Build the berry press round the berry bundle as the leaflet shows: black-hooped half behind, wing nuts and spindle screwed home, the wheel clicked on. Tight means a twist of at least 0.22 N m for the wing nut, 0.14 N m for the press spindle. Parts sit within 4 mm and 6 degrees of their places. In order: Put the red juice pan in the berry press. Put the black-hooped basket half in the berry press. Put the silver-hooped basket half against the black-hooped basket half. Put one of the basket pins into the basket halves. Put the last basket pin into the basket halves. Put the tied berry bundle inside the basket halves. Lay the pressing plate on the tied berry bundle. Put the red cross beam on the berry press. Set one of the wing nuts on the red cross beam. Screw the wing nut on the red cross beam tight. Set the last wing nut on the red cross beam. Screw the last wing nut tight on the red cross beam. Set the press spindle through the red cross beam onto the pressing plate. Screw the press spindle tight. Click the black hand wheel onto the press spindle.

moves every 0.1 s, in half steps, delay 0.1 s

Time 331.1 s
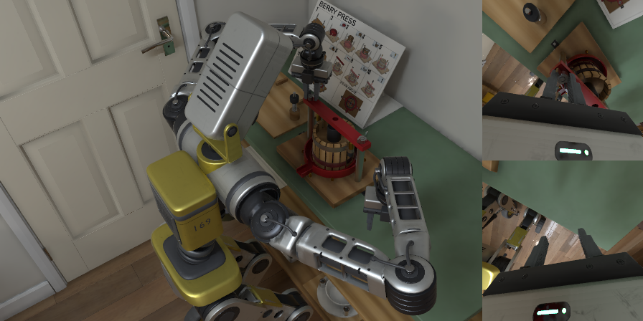C546 R564764439500600500597500475058e556706367 L529751557499600500591501459020e461705577

hold
L500500500500500500500
hold
hold
L500486500
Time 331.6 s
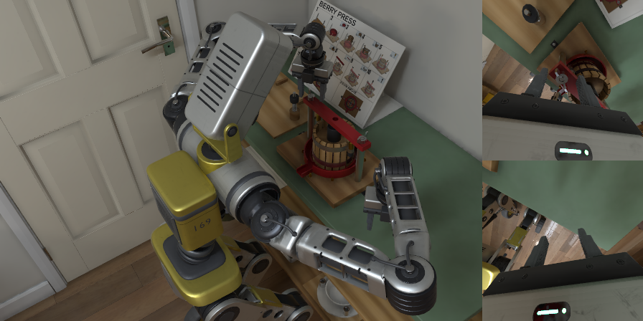C546 R564764439500600500597500475058e556706367 L530751557500600500591500458056e461705577

L498470502500500500496
L491460523500496500500
L481466550500492500500
L472496574500488500500
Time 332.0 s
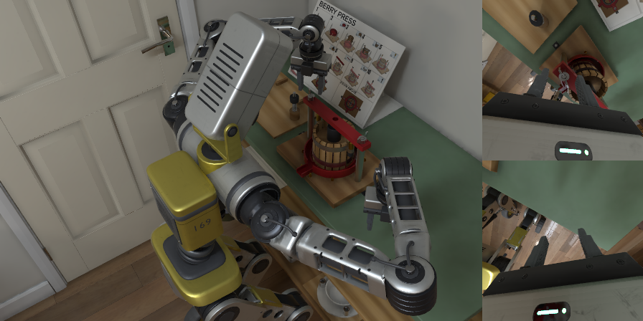C546 R564764439500600500597500475058e556706367 L528744562500600500592500460052e459703577

L468528585500484500500e454512513
L467550588500484500500
L470554583500484500500
L475558563500488500500
